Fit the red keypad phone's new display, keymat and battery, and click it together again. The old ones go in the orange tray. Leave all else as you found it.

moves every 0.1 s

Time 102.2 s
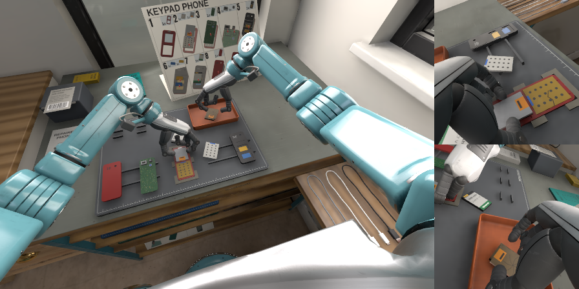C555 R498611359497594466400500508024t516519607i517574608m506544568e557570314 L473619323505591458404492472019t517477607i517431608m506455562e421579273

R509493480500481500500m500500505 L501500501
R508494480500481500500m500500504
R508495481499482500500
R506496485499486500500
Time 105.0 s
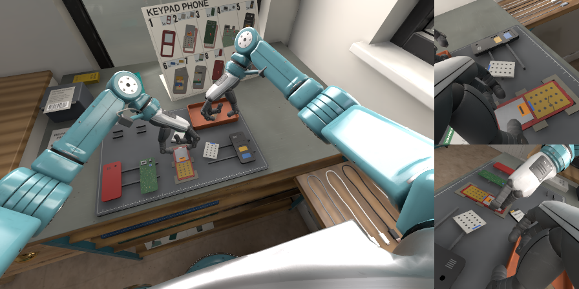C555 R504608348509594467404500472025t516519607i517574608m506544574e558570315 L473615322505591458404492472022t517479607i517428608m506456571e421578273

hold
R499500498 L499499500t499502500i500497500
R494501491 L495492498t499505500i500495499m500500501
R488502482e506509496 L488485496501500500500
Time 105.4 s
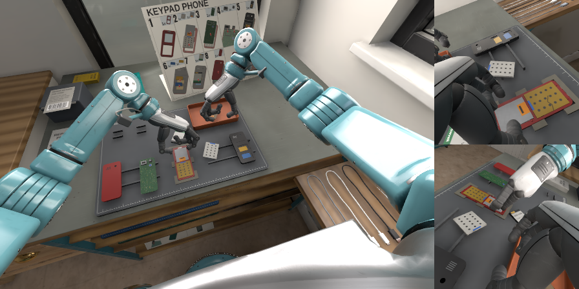C555 R503608346510594467404500471025t516519607i517574608m506544574e558571314 L472614322505591458404492472025t516481607i516425608m506456574e420578273

R480502472 L475486491502500499500
R476503465 L463491487503500498500
R472503460 L455495484503500498500
R472503459 L453495483503500498500
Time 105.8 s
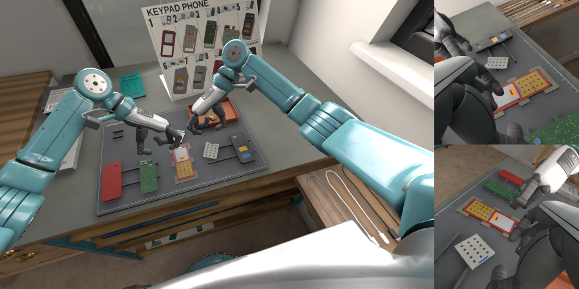C555 R493609333510594468404500471025t516519607i517574608m506544574e560578310 L458610318507592462404495472029t516483607i516423607m506457574e408579266

R472503458 L455495484503500498500
R472503459 L459496485503501498500
R473506462 L469497488502501498500
R477510467 L479498492
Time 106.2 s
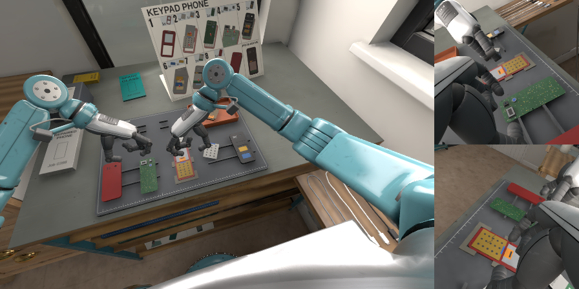C555 R481611316510594468404500471025t516519607i517574608m506544574e557584306 L442608312509594467404500472029t516483607i516423607m506457574e397580257

R486514479 L489499496500500500500
R494516491
R499511497
hold
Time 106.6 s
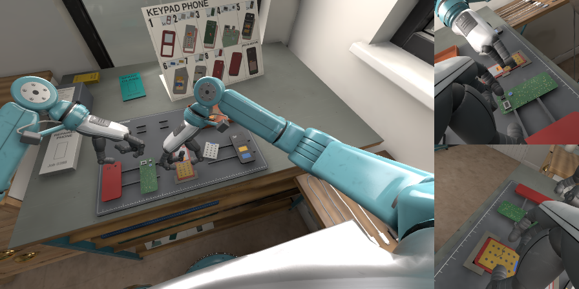C555 R477616310510594467404500471025t516519607i517574608m506544574e555588303 L439608311510594467404500472029t516483607i516423607m506457574e396580256

hold
hold
R500501501
R500503501
R500505500
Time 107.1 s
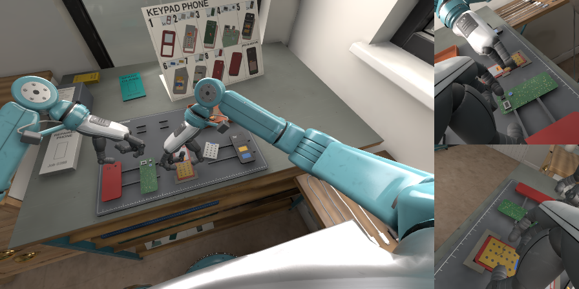C555 R477617310509594467404500472025t516519607i517574608m506544574e556588303 L439608311509594467404500472029t516483607i516423607m506457574e396580256

R500505500
R500504500
R500504500
R500504500
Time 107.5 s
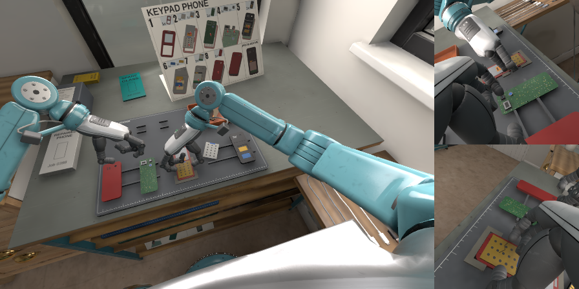C555 R477619310509594467404500472025t516519607i517574608m506544574e556589302 L439608311509594467404500472029t516483607i516423607m506457574e396580256

R500503500
R500503500
R500504500
R500500500i499500500
hold
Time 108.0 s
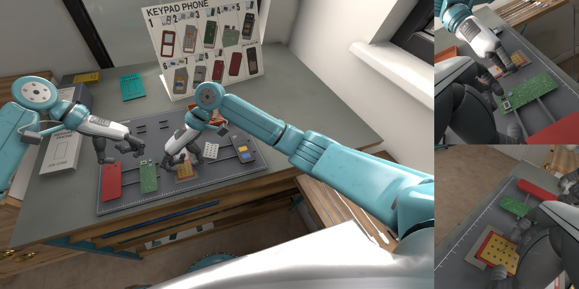C555 R477619310509594467404500471024t516519606i516574608m506544574e556589302 L439608311509594467404500472029t516483607i516423607m506457574e396580256

hold
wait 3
Rt500502500i500498500
Rt501504500i501495500
hold
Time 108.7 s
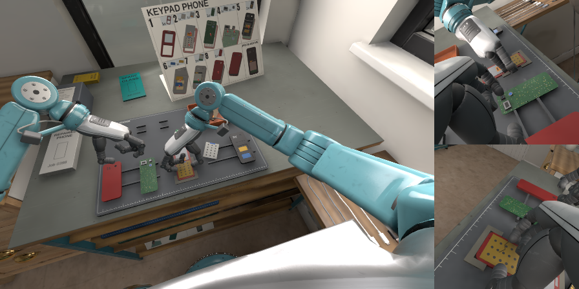C555 R477619310509594467404500472022t517521607i517573608m506544574e556589302 L439608311509594467404500472029t516483607i516423607m506457574e396580256

R500501500i500500499
Rt499499500i500498499
Rt499501499i500496498m500500498
Rt500503499i501493498m500500497
Rt500504499m500500497
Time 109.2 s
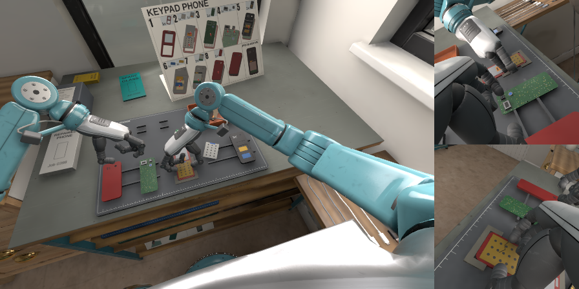C555 R477619310510594467404500471022t517521606i517572607m506544572e556589302 L439608311509594467404500472029t516483607i516423607m506457574e396580256

Rt500505499i501493498m500500497
Rm500500497
Rm500500497
Rm500500497
hold
Rm500500497
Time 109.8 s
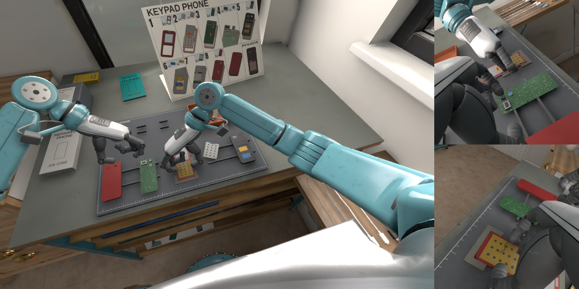C555 R477619310510594467404500471022t517521606i517572607m506544566e556589302 L439608311509594467404500472029t516483607i516423607m506457574e396580256

hold
Rm500500497
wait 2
R501497500m500501499
R501492500
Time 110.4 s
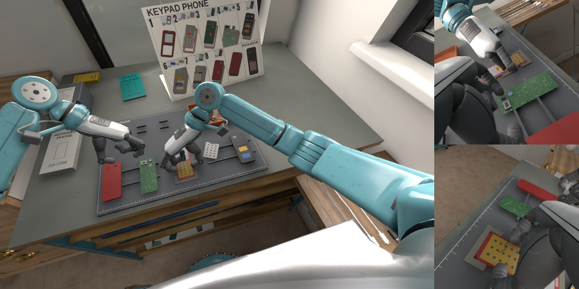C555 R477619310510594467404500471022t517521606i517573608m506544563e556589302 L439608311509594467404500472029t516483607i516423607m506457574e396580256

R501483502500501500500
R503477507500502500500
R507480521500505500500
R512487537500508500500
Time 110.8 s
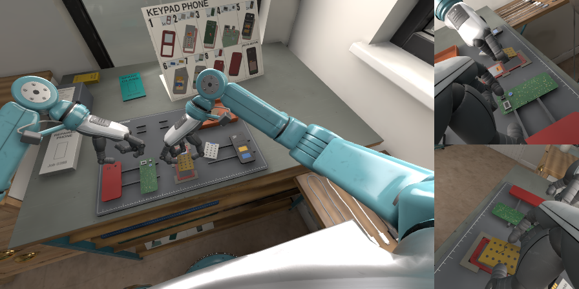C555 R479611314509594467403500475022t517521607i517572608m506545563e556586305 L439608311509594467404500472029t516483607i516423607m506457574e396580256

R516494546499510500500
R518497549500511500500
R518499549500511500500
R517500549501511500500
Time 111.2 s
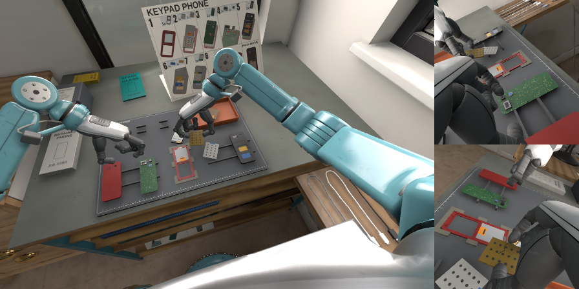C555 R486610334503594465400500490022t517521607i517572608m506545563e558580309 L439608311509594467404500472029t516483607i516423607m506457574e396580256

R517500549501511500500
R517500549501511500500
R517501547500511500500
R515502543501510500500
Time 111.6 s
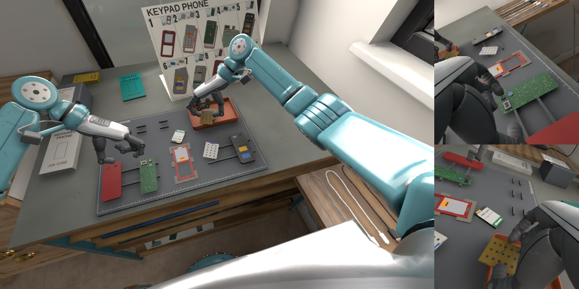C555 R493610354497594465400499506022t517521607i517572608m506545563e556572313 L439608311509594467404500472029t516483607i516423607m506457574e396580256

R510505532501507500500
R506507519501504499500
R503506509
hold
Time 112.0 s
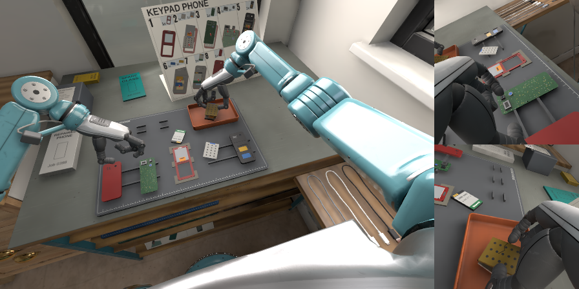C555 R496612364495594465401500513022t517521607i517572608m506545563e551565316 L439608311509594467404500472029t516483607i516423607m506457574e396580256

hold
hold
R500506500
R500511500
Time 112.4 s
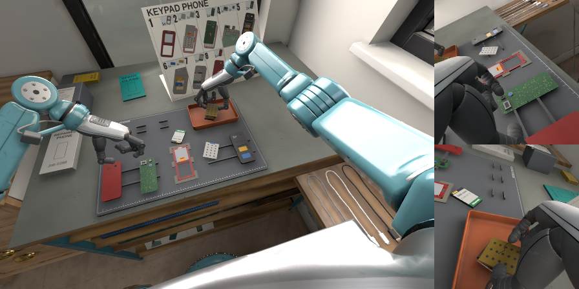C555 R496614364495594466401500513022t517521607i517572608m506545563e551566316 L439608311509594467404500472029t516483607i516423607m506457574e396580256

R499512500
R499508500
R500504500
hold
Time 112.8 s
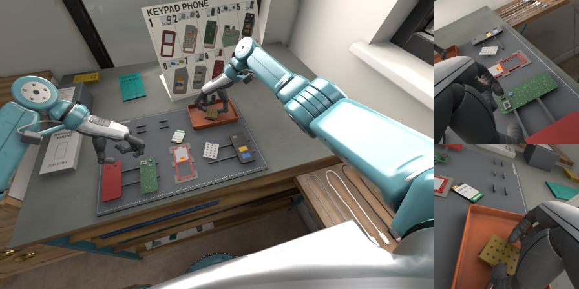C555 R496616364495594466401500513022t517521607i517572607m506545563e550566316 L439608311509594467404500472029t516483607i516423607m506457574e396580256

hold
Rt500504499i501495499
Rt500501500i500498500
Rt500499500i500501500
Rt500498500
Rt500497500i500503500
Rm500500501
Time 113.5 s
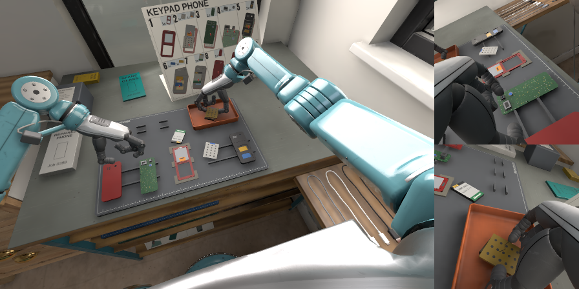C555 R496617364495594466401500513025t517519607i517573608m506545563e550566316 L439608311509594467404500472029t516483607i516423607m506457574e396580256

Rt499499500m500499505
Rm500498507
Rm500499507
Rm500500506
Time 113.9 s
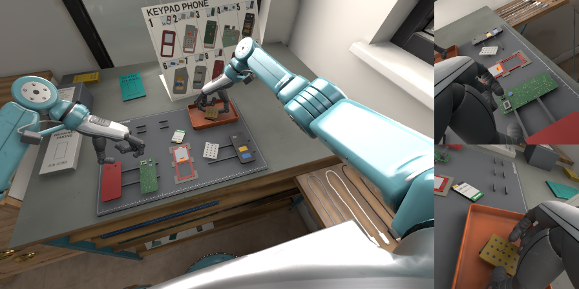C555 R496617364495594466401500513026t516518607i517575608m506543570e550566316 L439608311509594467404500472029t516483607i516423607m506457574e396580256

hold
hold
R500499499m500500501
R500490495501500501500m500500501
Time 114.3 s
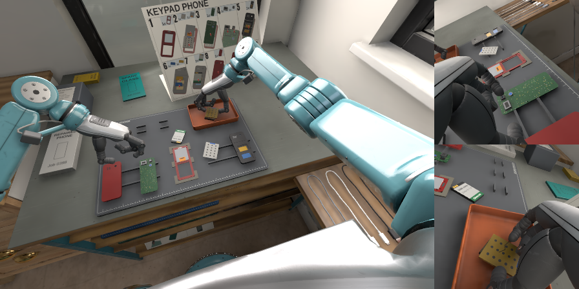C555 R496616364495594466401500513026t516518607i517575608m506543573e550566316 L439608311509594467404500472029t516483607i516423607m506457574e396580256

R500483489502501501500
R500486479504501501500
R500494469505501502500
R501498462505501502500e539528481
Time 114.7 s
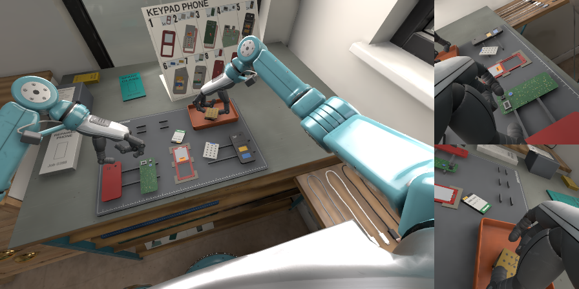C555 R496612356494596472401498515026t516518607i517575608m506543574e563576311 L439608311509594467404500472029t516483607i516423607m506457574e396580256

R501498454507501503500e540526477
R500499447508501503500e539524473
R499499445508501504500
R499501451507500503500
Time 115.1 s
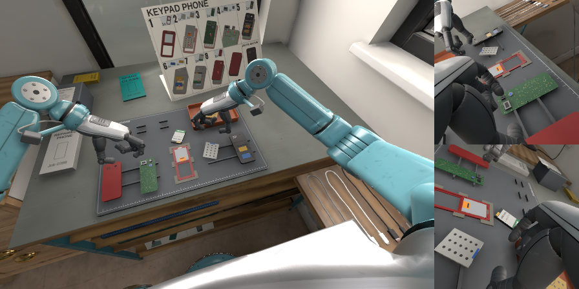C555 R496611336489598483402492516026t516518607i517575608m506543574e579586300 L439608311509594467404500472029t516483607i516423607m506457574e396580256

R500506465505500502500
R500509480
R500507491501500501500
hold
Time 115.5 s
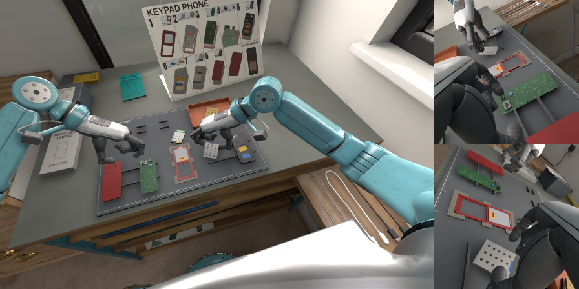C555 R496614325487599489402489516026t516518607i517575608m506543574e584590294 L439608311509594467404500472029t516483607i516423607m506457574e396580256

hold
R500501500
R500505500
R499510499
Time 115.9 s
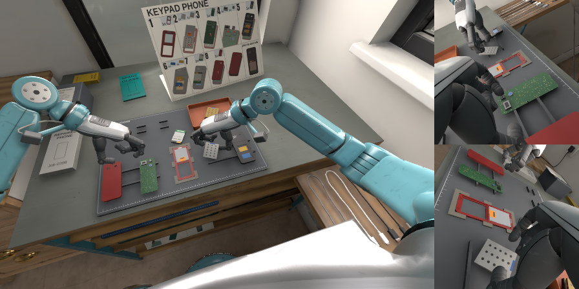C555 R496615325487599489402489516026t516518607i517575608m506543574e584590294 L439608311509594467404500472029t516483607i516423607m506457574e396580256

R499510499
R500507500
R500504500
hold
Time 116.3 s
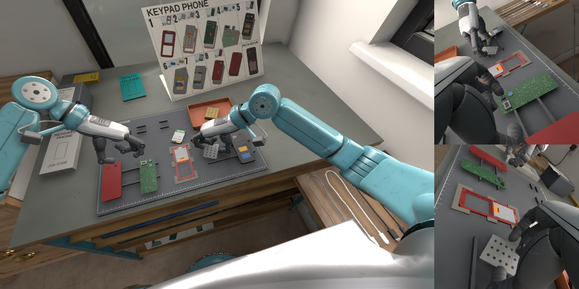C555 R496618325487599489402489516026t516518607i517575608m506543574e584591293 L439608311509594467404500472029t516483607i516423607m506457574e396580256

R500500500
hold
hold
Rt501505500i500495500
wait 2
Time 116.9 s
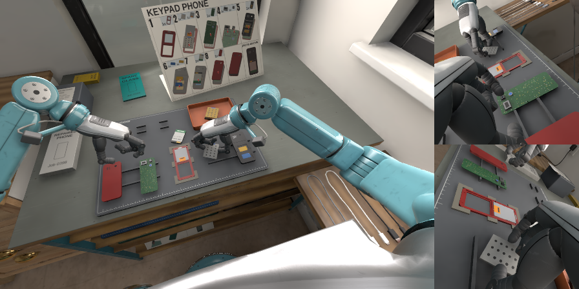C555 R496618325487599489402489516022t517521607i517572608m506543574e584591293 L439608311509594467404500472029t516483607i516423607m506457574e396580256

Rt500499499i500499499
Rt500501499i501497499m500500499
Rt500503499i501495498m500500497
Rt500505499i501495498
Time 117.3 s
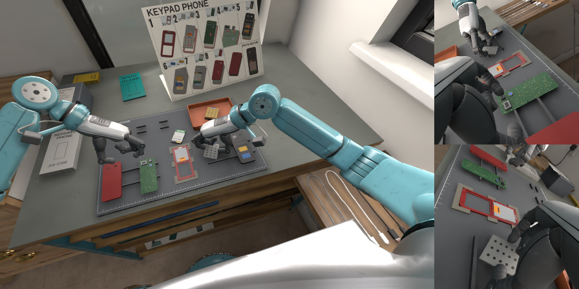C555 R496618325487599489402489516022t517520607i517571608m506544573e584591293 L439608311509594467404500472029t516483607i516423607m506457574e396580256

Rt500506498i501493498m500500497
Rm500500497
Rm500500497
Rm500500497
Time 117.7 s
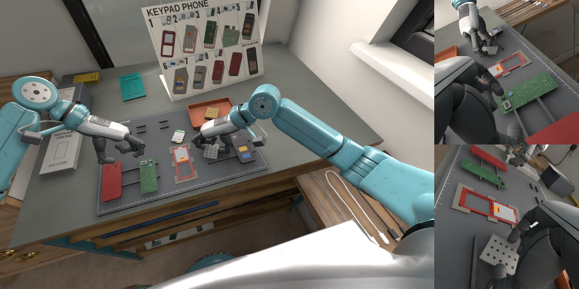C555 R496618325487599489402489516022t517521607i517572608m506544569e584591293 L439608311509594467404500472029t516483607i516423607m506457574e396580256

hold
Rm500500497
hold
Rm500500497
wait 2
R500497500m500501499
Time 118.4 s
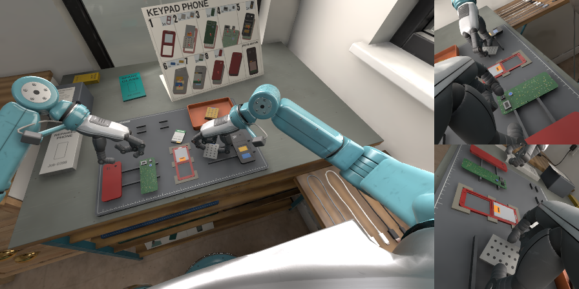C555 R496618325487599489402489516022t517521607i517572608m506544564e584591293 L439608311509594467404500472029t516483607i516423607m506457574e396580256

R499492500500499500500
R495487497499497499500
R489485492497493497500
R483489487495489496500
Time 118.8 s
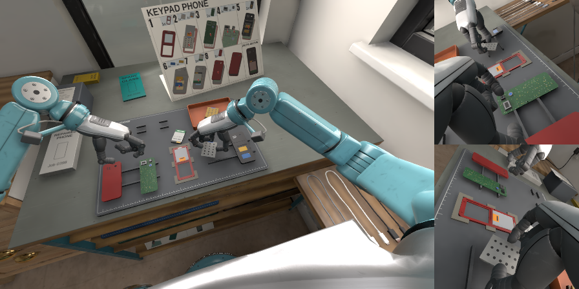C555 R493614323490599486401491511022t517521607i517572608m506545563e581590296 L439608311509594467404500472029t516483607i516423607m506457574e396580256

R478495484494486495500
R475499482494484494500
R474500481495483493500
R475502482495483493500
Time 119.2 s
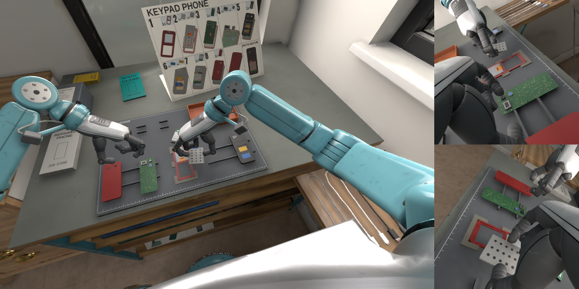C555 R484612316502597477401500489022t517521607i517572608m506545563e567587302 L439608311509594467404500472029t516483607i516423607m506457574e396580256

R478504483496485494500
R484509488497489496500
R491513493498494497500
R496510497
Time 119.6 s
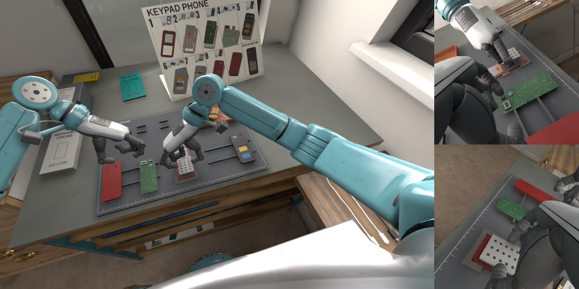C555 R477616310513596474404506473022t517521607i517572608m506545563e556586304 L439608311509594467404500472029t516483607i516423607m506457574e396580256

R499504499
hold
hold
hold
R500502501
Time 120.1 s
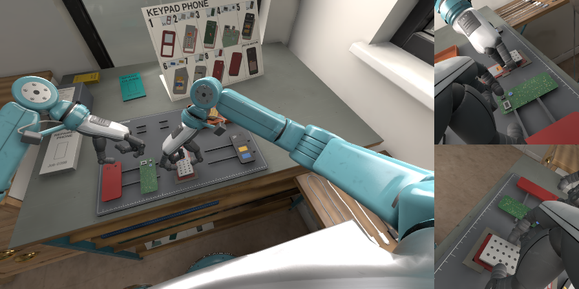C555 R477617310514595474404506472022t517521607i517572608m506545563e556586304 L439608311509594467404500472029t516483607i516423607m506457574e396580256

R499505500500500501500
R499505500
R500504500
hold
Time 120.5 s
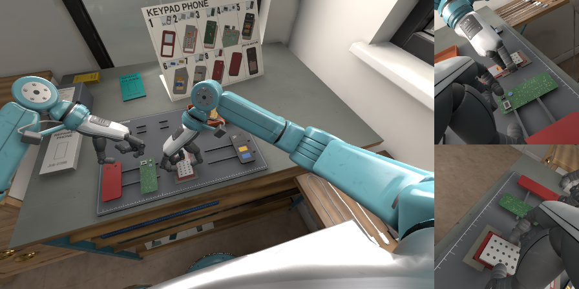C555 R477619310513596473404505472022t517521607i517572608m506545563e556587304 L439608311509594467404500472029t516483607i516423607m506457574e396580256

R500502500
hold
hold
R499500498
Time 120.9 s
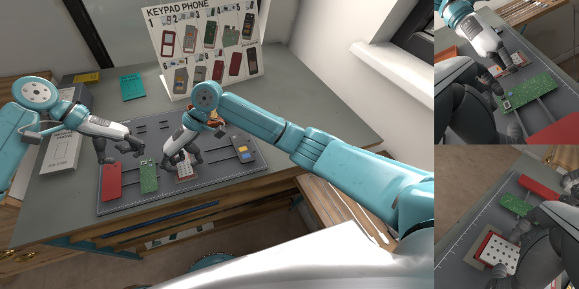C555 R477619310513596474404505472022t517521607i517572608m506545563e556587303 L439608311509594467404500472029t516483607i516423607m506457574e396580256

R498500497
hold
R499500499
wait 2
Rt500503499i500496499
Rt500501500i500500501
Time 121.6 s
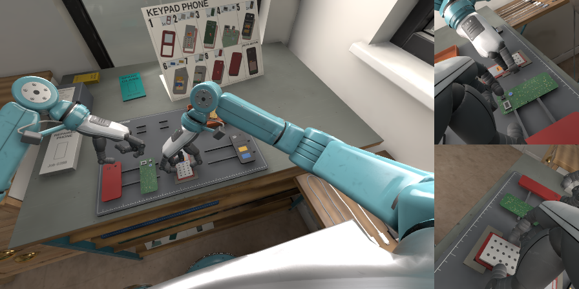C555 R476619310513596474404505472022t517521607i517572608m506545563e556587303 L439608311509594467404500472029t516483607i516423607m506457574e396580256

Rt500499500i500501500
Rt500498500i500502500
R500500499t500497500i500503500
Rt499498500
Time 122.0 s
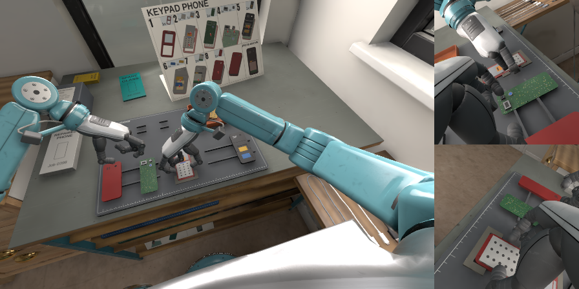C555 R476619309513596474404505472025t517519607i517573608m506545563e556587303 L439608311509594467404500472029t516483607i516423607m506457574e396580256

Rt500499500i500502500m500499502
Rt500501500m500499506
hold
Rm500500506
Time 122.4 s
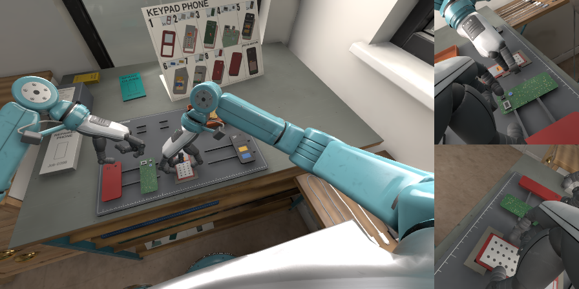C555 R476619309513596474404505472026t516518607i517575608m506543568e556587303 L439608311509594467404500472029t516483607i516423607m506457574e396580256

Rm500500505
Rm500500504
R500496501m500500503
R500490501
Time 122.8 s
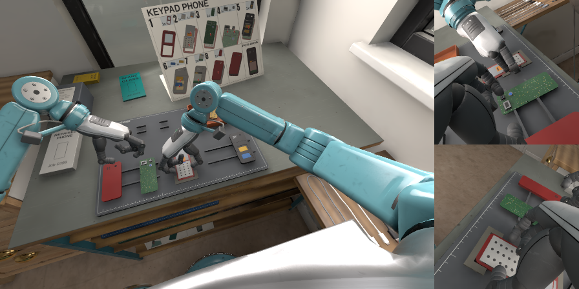C555 R476619309513596474404505472026t516519607i517575608m506543573e556587303 L439608311509594467404500472029t516483607i516423607m506457574e396580256

R500489501
R500494500
hold
hold
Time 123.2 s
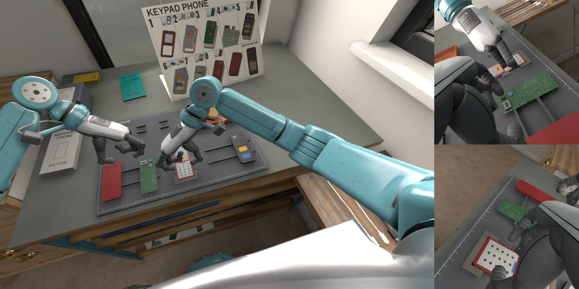C555 R476616310513596474404505472026t516519607i517575608m506543574e556586304 L439608311509594467404500472029t516483607i516423607m506457574e396580256

R505491502501500500500t499497500i499502499 L508503498
R511483505503500501500t499496501i499504501 L516507497
R525486510507500503500 L523510495
R538493515511500505500 L526511495
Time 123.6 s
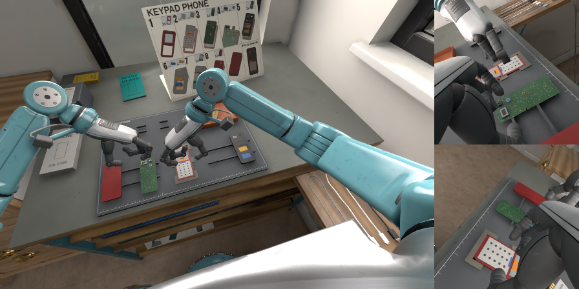C555 R482611312511597479404505473030t515515608i516579609m506543574e561585305 L444610310509594467404500472029t516483607i516423607m506457574e398582256

R546498518513500506500 L522511496
R547499519513499505500 L515508497
R547500519513499505500 L507505498
R547501519513499505500
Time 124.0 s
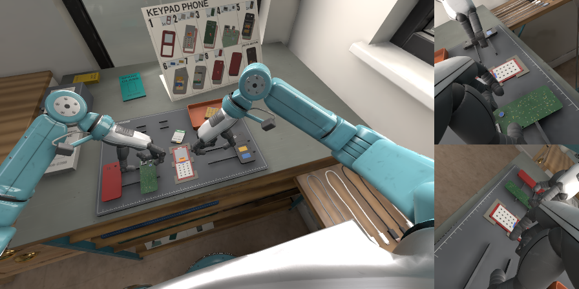C555 R501610320503600498404502473031t515515608i516579609m506543574e582584301 L451614308509594467404500472029t516483607i516423607m506457574e400585255

R546501518512499505500
R541502517511499505500
R529507512508499503500
R516511507505500501500
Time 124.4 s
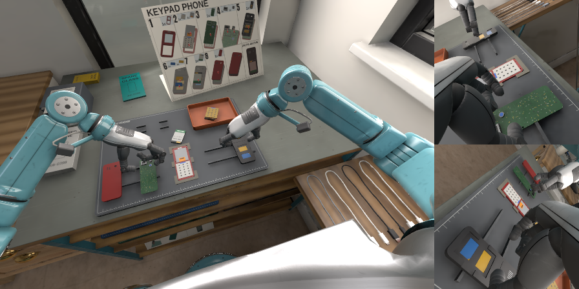C555 R517612328496599514404500472031t515515608i516579609m506543574e599581293 L451614308509594467404500472029t516483607i516423607m506457574e400585255

R507508503
R502503501501500500500
hold
hold
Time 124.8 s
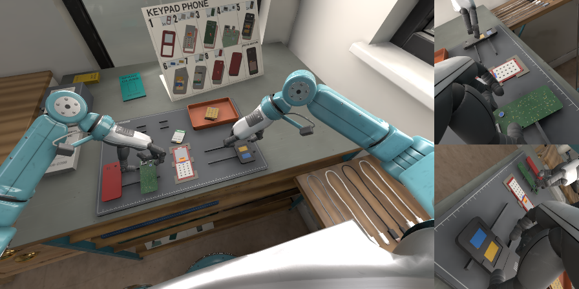C555 R519614329495599516404500472031t515515608i516579609m506543574e600581291 L451614308509594467404500472029t516483607i516423607m506457574e400585255

R500505500499500500500 L500507500
R500509500499499500500 L500512500
R500509500499499500500 L500512500
R500507500 L500508500
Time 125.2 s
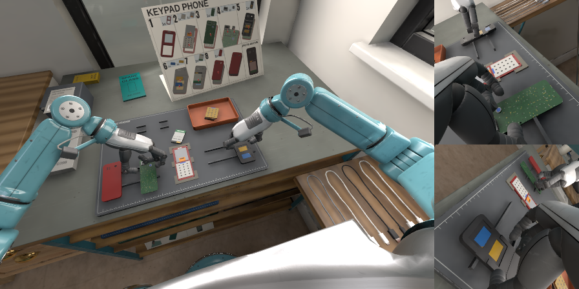C555 R519616329495599515404500471031t515515608i516579609m506543574e600582291 L451618308509594467404500472029t516483607i516423607m506457574e401586254

L500505500
hold
hold
hold
Lt500495500i500505501
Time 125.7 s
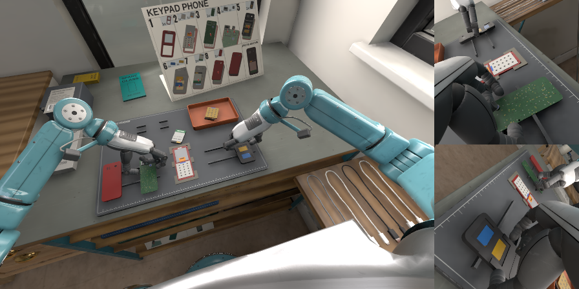C555 R519617328495599515404500471031t515515608i516579609m506543574e600582291 L451619308509594467404500472029t516483607i516423607m506457574e401586254

hold
Li500505500
Lt501500500i500501500
Lt500499499i500502499m500500499
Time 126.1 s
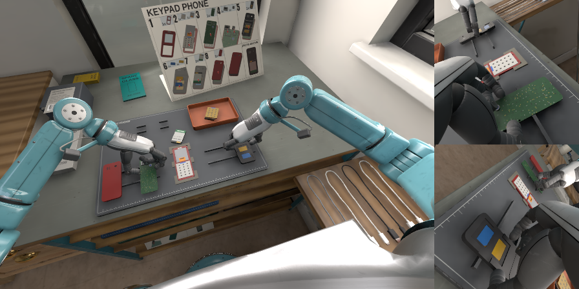C555 R519617328495599515404500471031t515515608i516579609m506543574e600582291 L451619308509594467404500472024t517480607i516427608m506457574e401586254

Lt500497499i501504499m500500497
hold
Lt500495499i501506499m500500497
Lt500496499i500505499m500500497
